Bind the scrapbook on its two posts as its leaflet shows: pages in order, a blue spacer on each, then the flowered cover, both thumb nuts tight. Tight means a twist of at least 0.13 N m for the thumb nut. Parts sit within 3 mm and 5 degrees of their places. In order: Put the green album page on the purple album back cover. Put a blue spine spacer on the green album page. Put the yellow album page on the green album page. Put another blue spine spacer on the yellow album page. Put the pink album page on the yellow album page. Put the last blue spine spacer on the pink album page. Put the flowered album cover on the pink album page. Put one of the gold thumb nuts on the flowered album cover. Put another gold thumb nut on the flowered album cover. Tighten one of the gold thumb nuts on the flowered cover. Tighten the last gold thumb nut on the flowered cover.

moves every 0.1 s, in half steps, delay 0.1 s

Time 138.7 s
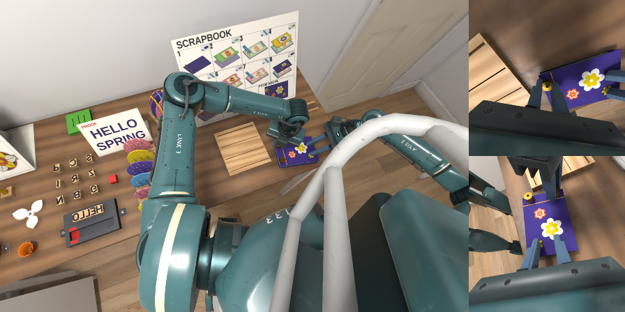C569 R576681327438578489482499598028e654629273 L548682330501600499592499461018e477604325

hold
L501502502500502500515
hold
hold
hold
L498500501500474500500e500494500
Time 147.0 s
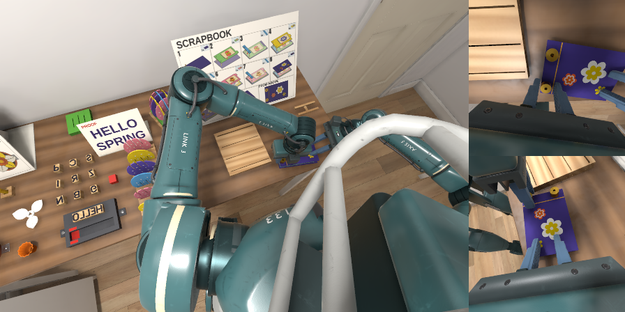C569 R576681327438578489482499598028e654629273 L551682316501600499598499520028e481600325

L499502498500386500500
L500502500500384500500
L500502500500384500500
L500500500500386500500
L502500499498384501500
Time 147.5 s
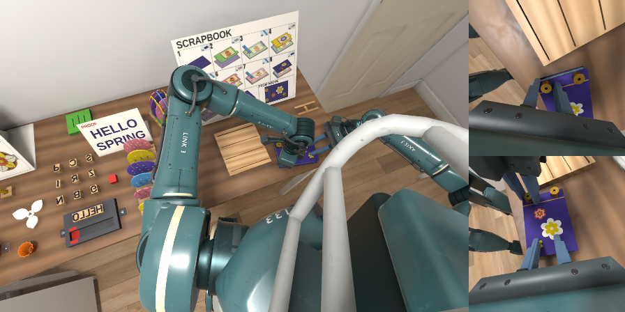C569 R576681327438578489482499598028e654629273 L551682316501600500537499593028e481600325

L502500499498384501500
L501502502500386500500e500494500
L501502502500384500500
L501500502500384500500
L501500502500386500500
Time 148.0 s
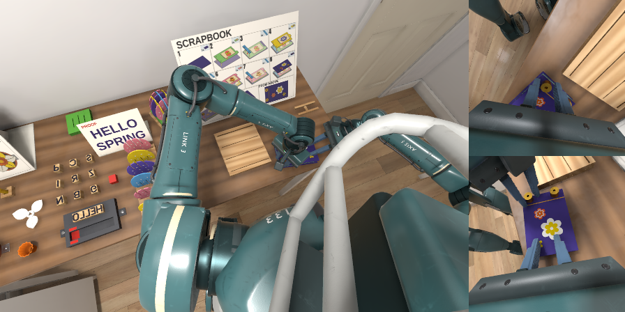C569 R576681327438578489482499598028e654629273 L551682316500600500426500567028e481599325

L501500502500384500500
L502502499498384501500e506492499
L500502500498384501500
L501500502500384500500
L501500502500384500500
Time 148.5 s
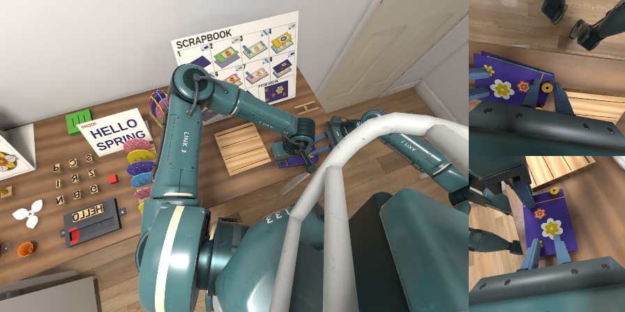C569 R576681327438578489482499598028e654629273 L551682317500600500403500475028e482598325

L501500502498392501500
L500502500498434501500
L500502500500478500500
hold
hold
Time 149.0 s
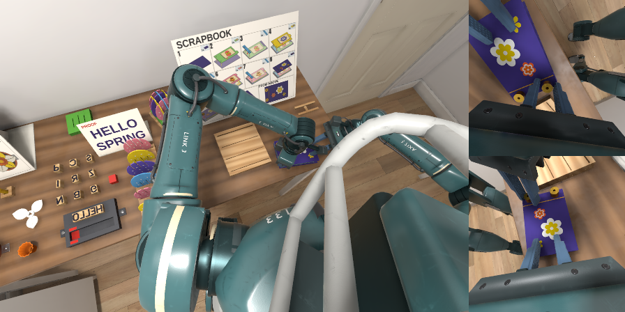C569 R576681327438578489482499598028e654629273 L551682317500600499455499411028e482599325

L501500502500500500482
hold
hold
hold
L501500502500508500500
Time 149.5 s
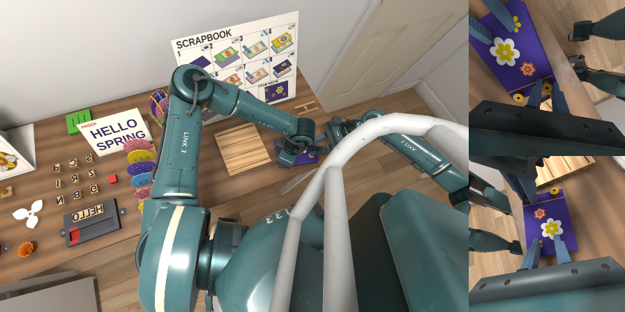C569 R576681327438578489482499598028e654629273 L550682317500600499455499411019e482599325

L502500504500550500500
L502500504500594500500
L502500504500612500500
L504500503500616500500
L504500503502616499500e506496499
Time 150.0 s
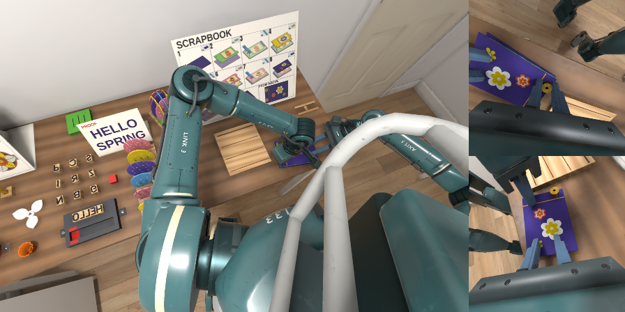C569 R576681327438578489482499598028e654629273 L551682317499600500408499460019e482600325

L504500503502616499500
L505502502499618498500
L504502500499618498500
L504502500499616498500
L504500498499616498500
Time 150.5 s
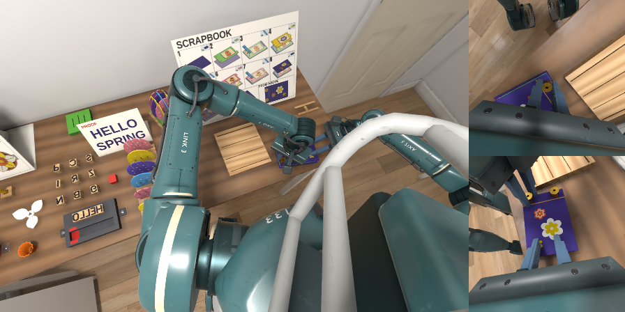C569 R576681327438578489482499598028e654629273 L551682317500600500422500563018e482600325

L504500498499616498500e500498500
L504500498499618498500
L504500498499618498500
L504500498499618498500
L504500498499616498500
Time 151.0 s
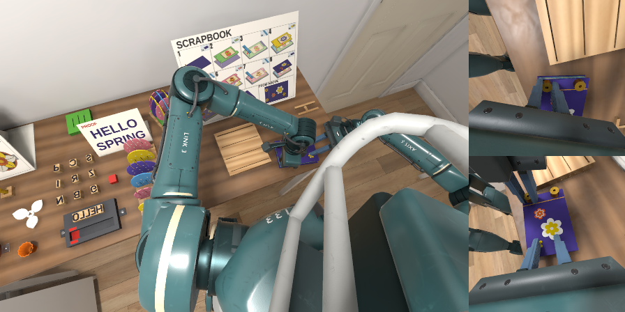C569 R576681327438578489482499598028e654629273 L551682316500600500521500598018e482600325

L504502498499618498500e500498500
L502502499499618498500
L502500499500616500500
L502500499500618500500
L502500499499618498500
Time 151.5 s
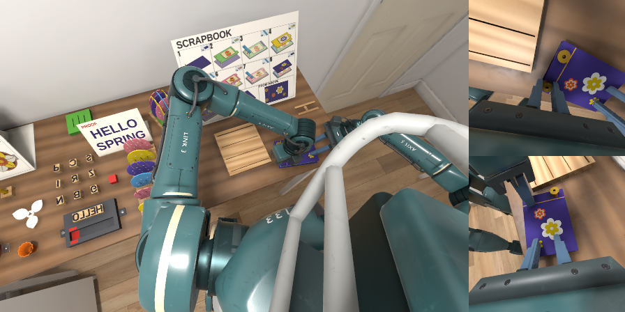C569 R576681327438578489482499598028e654629273 L551682315501600500596499526018e482600325

L502500499499618498500
L502500499500618500500e500498500
L502500499500616500500
L502500499499616498500
L502500499499618498500
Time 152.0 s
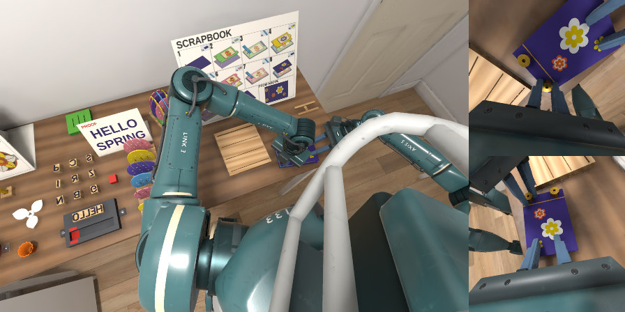C569 R576681327438578489482499598028e654629273 L550682316500600499567499426018e481600325

L503500501500608500500e500498500
L502500499500568500500
hold
L504500498499506498500
hold
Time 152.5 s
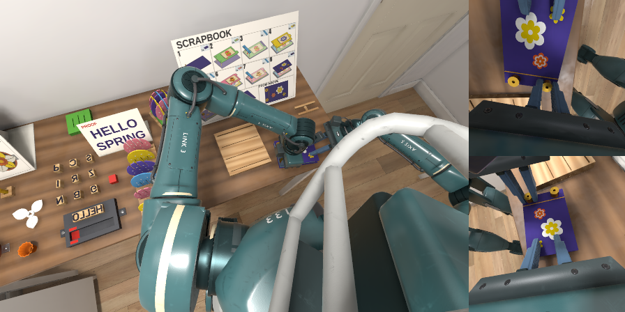C569 R576681327438578489482499598028e654629273 L550682316500600499511500401018e481601325

hold
L504500498500500500515
L504500498500498500510
hold
hold
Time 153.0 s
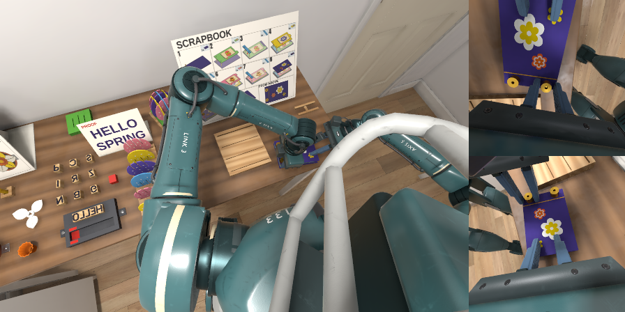C569 R576681327438578489482499598028e654629273 L550682316500600500510500401028e482600325

L498502501499492498500
L501500502500452500500
L503500501498408501500e506494499
L502502499498388501500
L500502500500386500500
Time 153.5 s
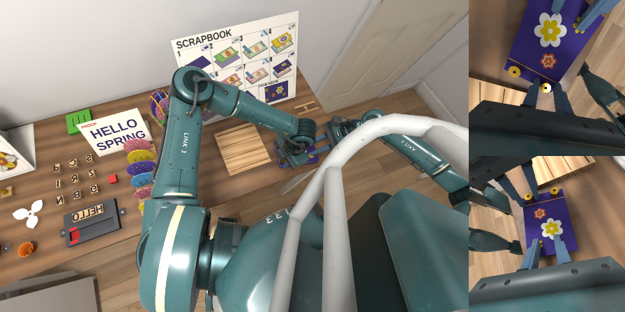C569 R576681327438578489482499598028e654629273 L551682316500600499545499411028e482600325

L502500499500386500500
L503500501500386500500
L503500501498384501500
L503500501498384501500
L501502502500384500500
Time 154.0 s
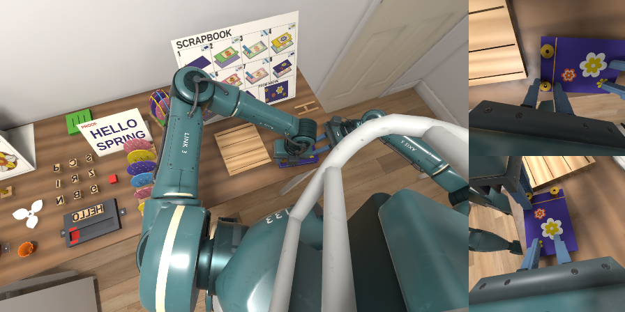C569 R576681327438578489482499598028e654629273 L551682315501600499600499510028e482600325

L502502504500384500500e500494500
L502500504500386500500
L501500502500386500500
L501500502500384500500
L499500503500384500500
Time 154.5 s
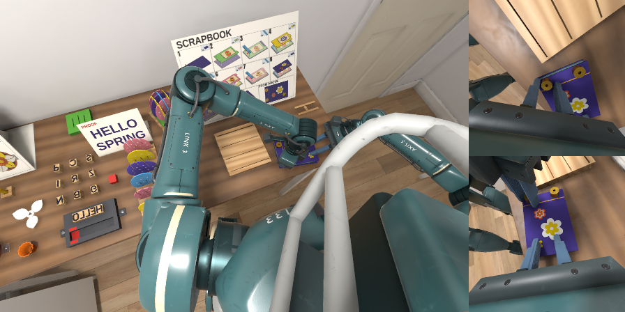C569 R576681327438578489482499598028e654629273 L552682315501600500537500593028e482600325

L499500503498384501500e502492499
L499500503498386501500
L499500503500386500500
L498502501500384500500
L497502499500384500500
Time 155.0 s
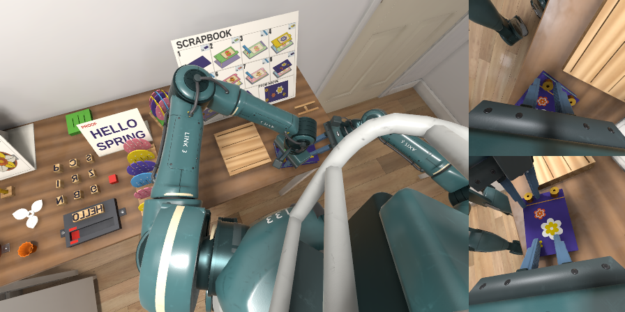C569 R576681327438578489482499598028e654629273 L552682316500600500443500582028e482599325

L500502500500384500500
L501502502498386501500
L499500503498386501500e500498500
L498500501500386500500
L502500499500384500500
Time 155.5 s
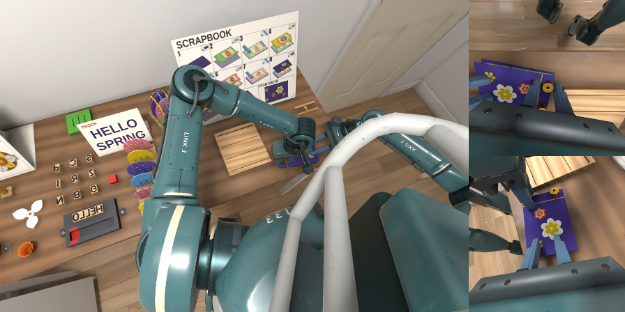C569 R576681327438578489482499598028e654629273 L551682317500600500403500476028e482599325

L503502501498384501500e506494499
L503502501498392501500
L501500502501434502500
L498500501501478502500
L500502500500496500500
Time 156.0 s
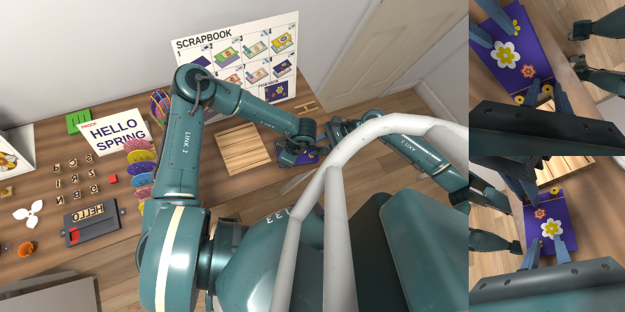C569 R576681327438578489482499598028e654629273 L551682317500600500452500412028e483598324

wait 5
L500502500
hold
hold
L500502500500500500483
hold
hold
hold
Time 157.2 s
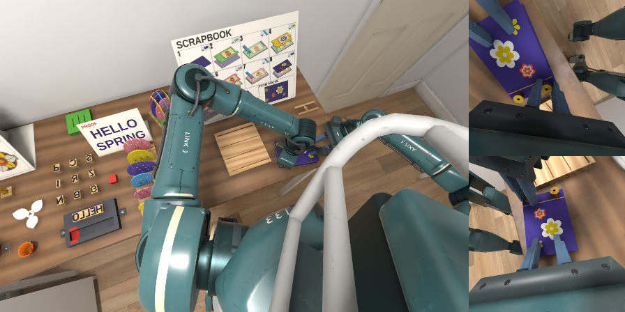C569 R576681327438578489482499598028e654629273 L551682316500600500454500411020e483598324

L501502502500526500500
L501502502500572500500
L501502502500604500500
L500502504500616500500
L502502504499618498500
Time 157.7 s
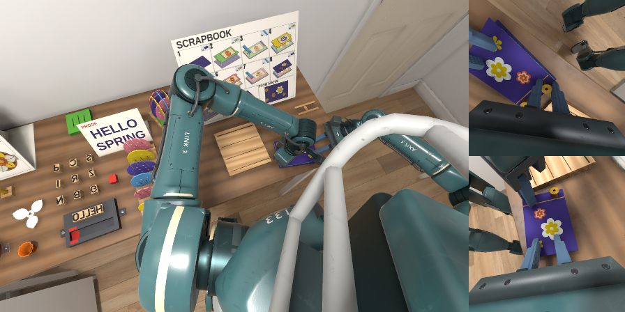C569 R576681327438578489482499598028e654629273 L551682316499600500426499432019e483599325

L502502504499618498500
L502502504499618498500e500500500
L504502503499618498500
L502502504502616499500
L502502504501616497500
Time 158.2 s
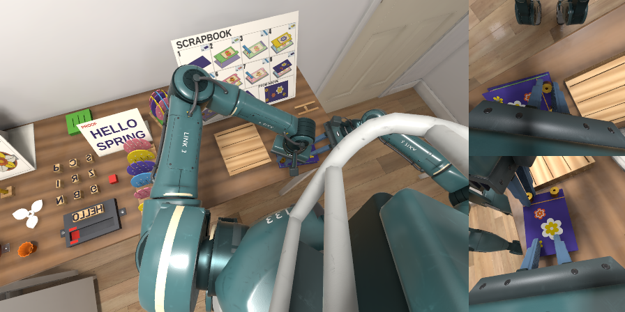C569 R576681327438578489482499598028e654629273 L551682316500600500411500545018e482599325

L502502504499618498500
L502502504499618498500
L504504503499616498500e500500500
L504504504499618498500
L504504504499618498500
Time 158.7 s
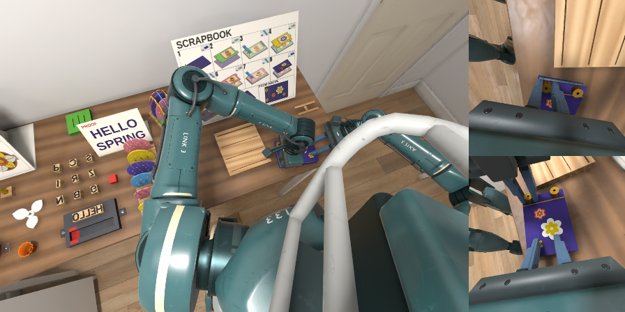C569 R576681327438578489482499598028e654629273 L551682316500600500499500600018e482600325

L504502503499616498500
L505502502499618498500
L505504502499616498500e504502500
L505504502499616498500
L505504502500618500500
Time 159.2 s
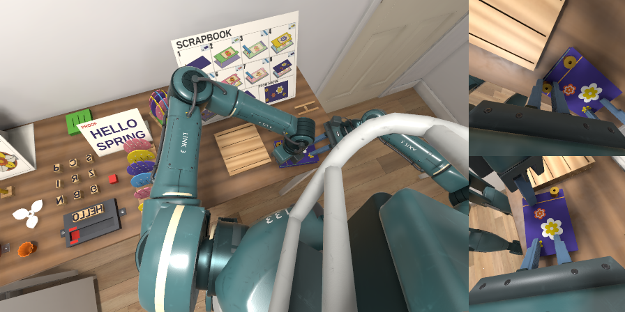C569 R576681327439578489482499598028e654629273 L551682316501600500589499546018e481600325

L505504502500618500500
L505504502499618498500
L504504500500616500500
L504504500500616500500
L504504500499618498500e506498499
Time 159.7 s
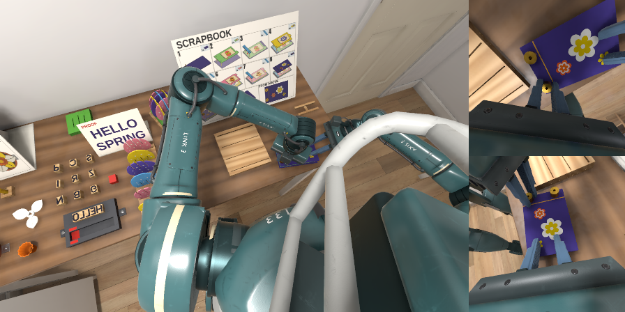C569 R576681327438578489482499598028e654629273 L550682316500600500582500442018e482601325

L504504498499618498500
L504504498500590500500
L504504500500544500500
hold
hold
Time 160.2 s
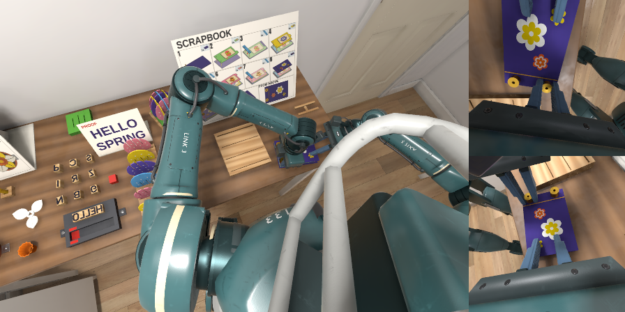C569 R576681327439578489482499598028e654629273 L551682316500600499511500401018e482600325

L503504501499500498514
L503504501499500498510
L503504501500500500500
L502504504
L502504504500492500500
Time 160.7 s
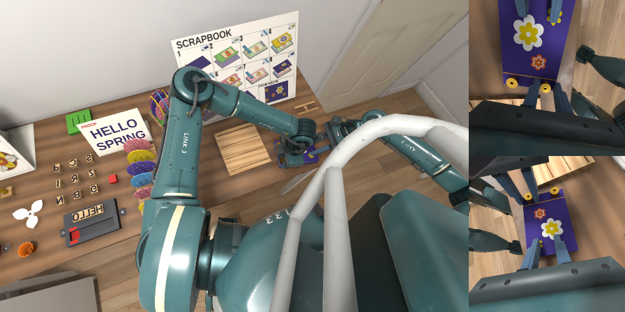C569 R576681327438578490482499598028e654629273 L551682316500600499510499401028e482600325

L502504504500454500500
L502504504500412500500
L499504503498394501500
L500504500498390501500
L500504500500390500500e500498500
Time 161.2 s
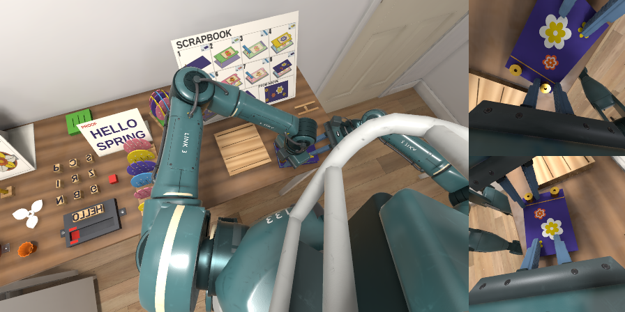C569 R576681327438578490482499598028e654629273 L551682316500600499560499420028e482601325

L497504499500390500500
L497504499498392501500
L501504502500392500500e500498500
L500504500500390500500
L500504500500390500500
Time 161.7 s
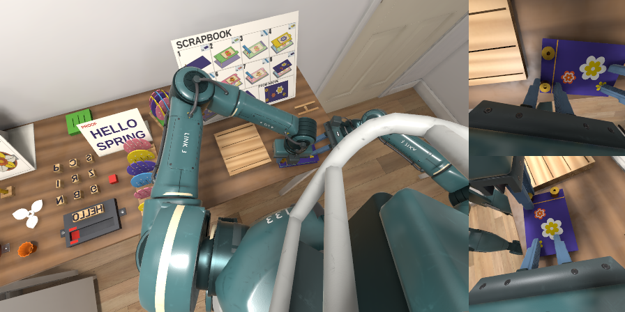C569 R576681327438578489482499598028e654629273 L551682316501600500599499512028e482600325

L500502504500390500500
L502502504499390498500e500498500
L504502503499390498500
L503502501498390501500
L504502498498390501500
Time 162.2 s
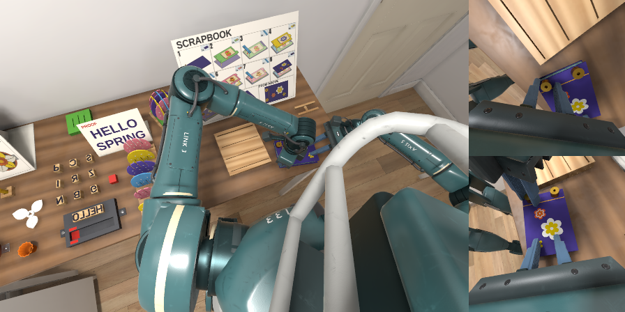C569 R576681327439578489482499598028e654629273 L552682316501600500549499587028e482600325

L498502501500390500500e502494499
L497502499500390500500
L497502499500390500500
L500502500498390501500
L500502500498390501500
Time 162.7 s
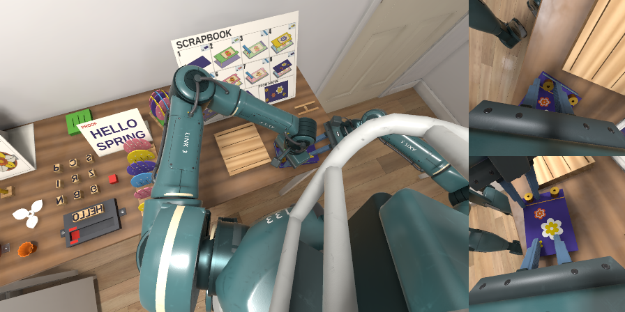C569 R576681327438578489482499598028e654629273 L552682316501600501441500581028e482599325

L500502500498390501500
L500504500500398500500e500496500
L498504501500438500500
L499504498498478501500
hold
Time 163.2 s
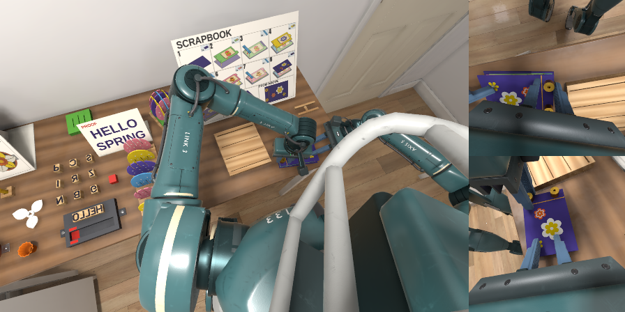C569 R576681327438578489482499598028e654629273 L552682317500600501400500505028e482599325

hold
L497502495500502500497
L494502492500502500481
hold
L501502497
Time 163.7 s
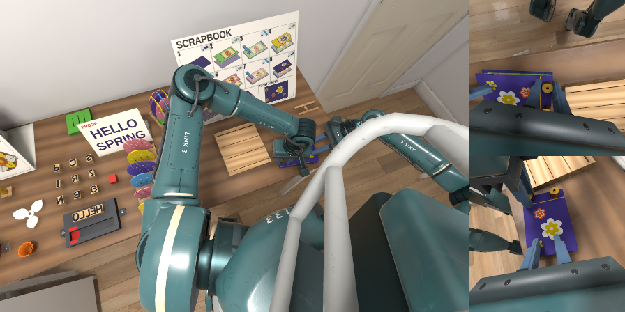C569 R576681327438578489482499598028e654629273 L551682316500600501400500503019e482599325

hold
L501502497498510501500
L501502497498548501500
L501502497498588501500
L502502499500606500500
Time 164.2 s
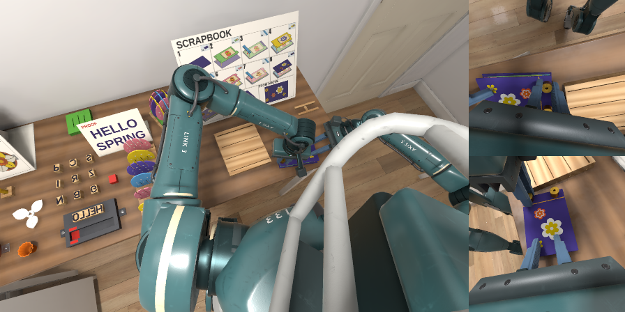C569 R576681327438578489482499598028e654629273 L551682316500600501402500517018e482599325

L502502499499612498500
L502504499500614500500e500496500
L502504499500612500500
L502504499500612500500
L501504497500612500500
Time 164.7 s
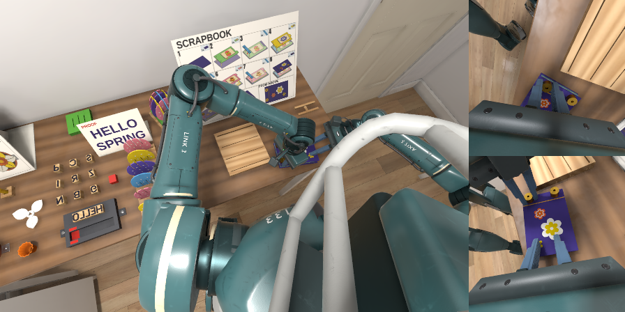C569 R576681327438578489482499598028e654629273 L551682316500600501462500593018e482599325

L501504497499612498500
L501502497500614500500
L501502497500612500500
L501502497499612498500e500498500
L501502497500612500500
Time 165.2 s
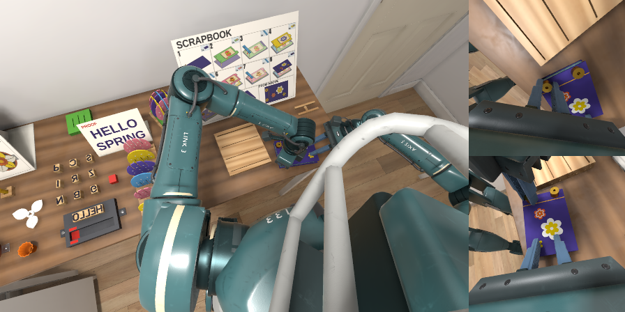C569 R576681327438578489482499598028e654629273 L551682316501600500552499585018e481600325

L501502497500612500500
L501502497500614500500
L500502496500616500500
L500502496500614500500
L500504496498606501500
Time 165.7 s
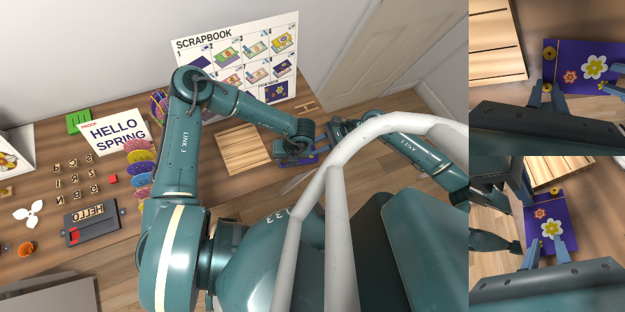C569 R576681327438578489482499598028e654629273 L550682316501600500599499489018e481600325

L501504497498568501500
L502504499500528500500
hold
hold
L501504497497504499517
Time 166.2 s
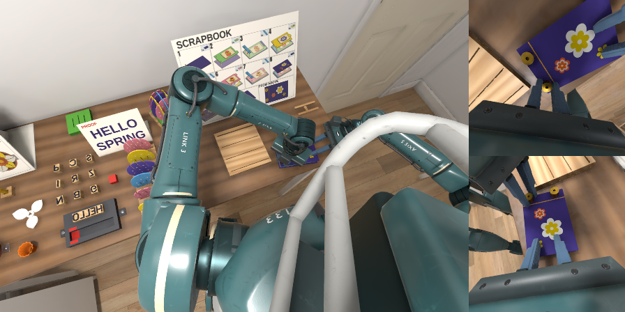C569 R576681327438578489482499598028e654629273 L550682316500600500583500444019e481600325

hold
hold
L496504502
L495504503501502502500
hold
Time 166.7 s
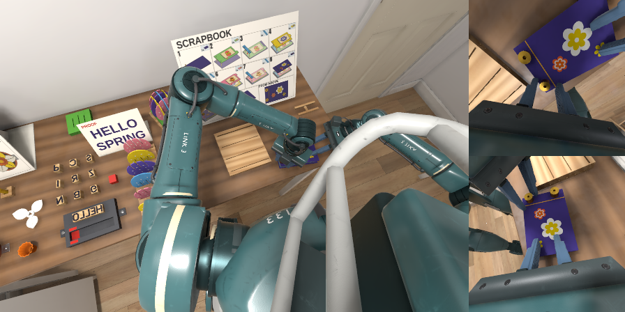C569 R576681327438578489482499598028e654629273 L551682315501600499582498442036e481600325

R499502498 L497490504
R498482496 L496466502
R504454498499500498532 L489438501500500500524e480458496
R516432501 L476420496e465446493
R530428505 L458420492e448450490
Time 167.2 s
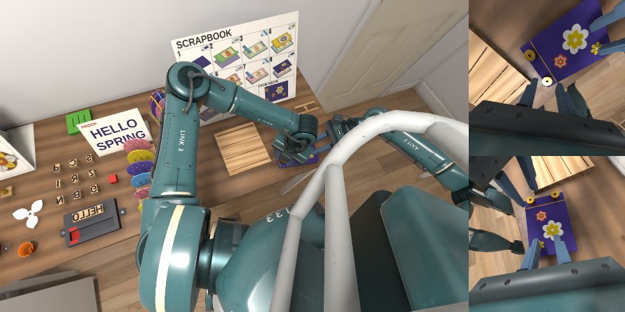C569 R577676327439578489482500598032e654627273 L549675315501600499582499442040e479596324

R543432510 L442428491e433456487
R545442509 L436440492e429464484
R538456508500500500500 L443454493e436474483
R527472504 L462470495e460484487
R511488504 L483488497
